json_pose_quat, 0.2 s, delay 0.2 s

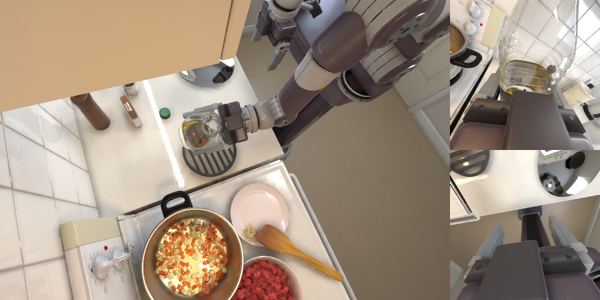R 287 12 224, 0 0 -100, 0 -100 0, 94. L 559 183 210, 98 -11 -16, -4 -93 36, 80. Camera 643 380 706, -26 -25 -93, -91 38 16
{"right": {"position": [0.287, 0.012, 0.224], "rotation": [0.001, 1.000, 0.000, -0.001], "gripper": 0.094}, "left": {"position": [0.559, 0.183, 0.210], "rotation": [0.154, 0.755, 0.099, 0.630], "gripper": 0.080}}

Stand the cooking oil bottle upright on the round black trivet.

{"right": {"rotation": [0.000, 1.000, 0.000, 0.000]}, "left": {"position": [0.532, 0.172, 0.200], "rotation": [0.114, 0.764, -0.035, 0.634], "gripper": 0.071}}
